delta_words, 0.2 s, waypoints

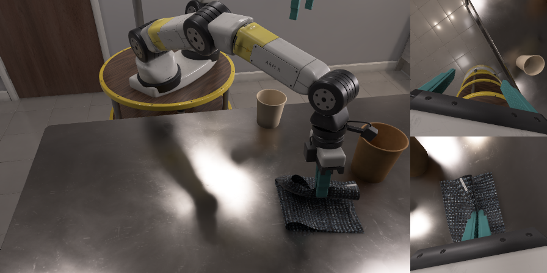R 275 604 510, 10 99 -11, -4 -11 -99, 4. L 321 382 1100, 0 100 0, -60 0 -80, 110. Camera 1577, 0 65 76, 100 1 0

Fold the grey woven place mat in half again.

R left 2 down 18 near 7 tipaway 0 close 4 L right 0
